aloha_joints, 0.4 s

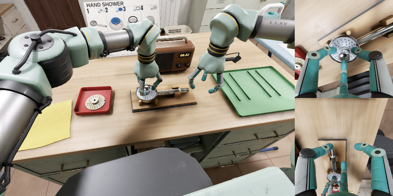R joints 108 63 -108 111 -115 103 51, 443 -347 119, 0 0 -100, -81 59 0, 63, tips 0 -39 146, 34 20 146, -34 20 147. L joints 96 -11 -102 61 -108 97 -55, 520 -131 78, 0 0 -100, -9 -100 0, 44, tips 0 30 147, 26 -15 146, -26 -15 147. Torso joints 361. Base. Head -15 50. Camera 101 -23 531, 62 -17 -77, -26 -97 0
[1.671, -0.186, -1.788, 1.062, -1.888, 1.694, -0.957, 0.31, 0.000, 0.030, 0.147, 0.026, -0.015, 0.146, -0.026, -0.015, 0.147, 1.886, 1.092, -1.883, 1.940, -2.012, 1.798, 0.886, 0.44, 0.000, -0.039, 0.146, 0.034, 0.020, 0.146, -0.034, 0.020, 0.147, 0.361, 0.000, 0.000, 0.000, -0.262, 0.871]

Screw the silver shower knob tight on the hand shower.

[1.639, -0.184, -1.730, 1.052, -1.966, 1.750, 0.062, 0.31, 0.000, 0.031, 0.147, 0.026, -0.015, 0.146, -0.026, -0.015, 0.147, 1.886, 1.092, -1.883, 1.940, -2.012, 1.798, 0.886, 0.44, 0.000, -0.040, 0.147, 0.034, 0.019, 0.147, -0.034, 0.020, 0.146, 0.361, 0.000, 0.000, 0.000, -0.260, 0.871]
